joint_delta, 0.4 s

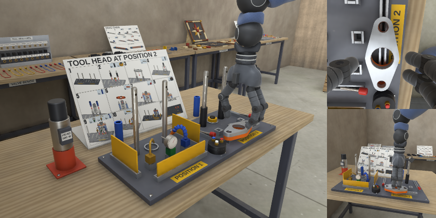R joints 105 48 -121 110 -69 3 -38, 709 -315 889, 0 0 -100, -99 -15 0, 70, tips 0 -47 176, 15 45 178, -15 45 178. Torso joints 712. Base. Camera 180 291 1213, 80 -48 -36, -51 -86 0

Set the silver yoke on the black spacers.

R475499497494519473496501t500500500i500500500m500500500 B500500500
